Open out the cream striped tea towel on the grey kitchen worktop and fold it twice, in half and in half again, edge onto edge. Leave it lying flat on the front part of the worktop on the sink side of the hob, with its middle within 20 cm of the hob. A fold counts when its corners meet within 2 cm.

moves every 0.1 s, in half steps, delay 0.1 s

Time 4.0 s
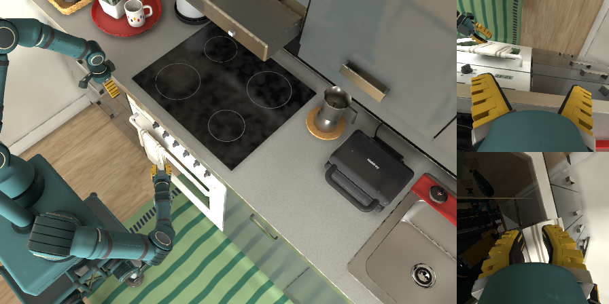C564 R438926438486537592401487490031e448852329 L393831484500600500431500572087e346722449

R490500522500490500469
R492500514500490500500
R496500507500494500500
R499500502
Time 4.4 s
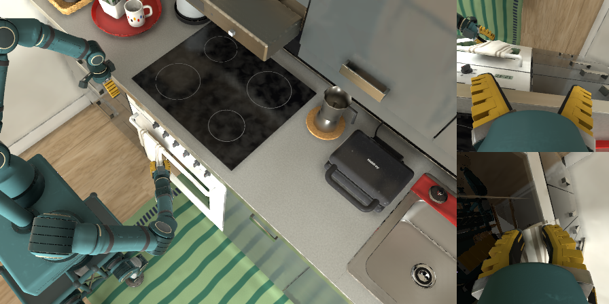C564 R436926442480537591402487484031e449849337 L393832484500600500431500572087e346722449

R498500499
R497500496
hold
R499500497
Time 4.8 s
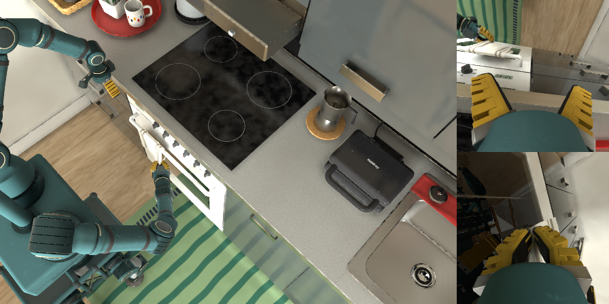C564 R435926442480537591402487483001e449849337 L393831484500600500431500572087e346722449

R496500498
R493494492497500505500
R489486487495502513500
R485474478494504524500
